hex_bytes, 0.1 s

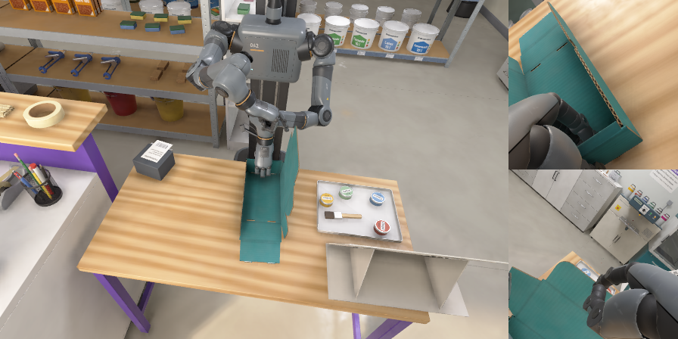R 65 642 765, 8 100 1, 100 -8 -5, 0, tips 35 77 95, 30 110 120, 6 40 65, -13 38 59. L 53 923 863, 0 95 32, -2 -32 95, 5, tips 16 -38 122, 25 -59 124, 6 -61 123, -14 -62 120. Base. Camera 1752, 3 73 68, 100 -3 0

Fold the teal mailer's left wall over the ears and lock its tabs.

7F58C88248067EF7FFFFF800800800800800800800800800800800800800800800800800800FFF800800800800800800800800800800800800800800800
